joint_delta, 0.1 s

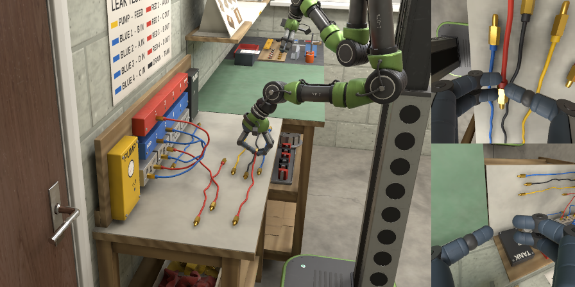R joints 45 -12 136 -1 -100 -136, 330 -390 1141, 23 37 -90, -16 93 34, 24, tips 0 -21 129, 12 20 131, -12 20 131. L joints -18 -21 103 -14 -48 -155, 358 149 902, -7 0 -100, 100 1 -7, 4, tips 0 10 126, 12 -10 131, -12 -12 131. Torso joints 836. Base. Camera 192 1701 1614, 18 -90 -40, -98 -20 2

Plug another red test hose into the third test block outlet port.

R500500500500500500501t500500500i500500500m500500500 L486545505453402613496t500490494i500511493m500510494 B500500500
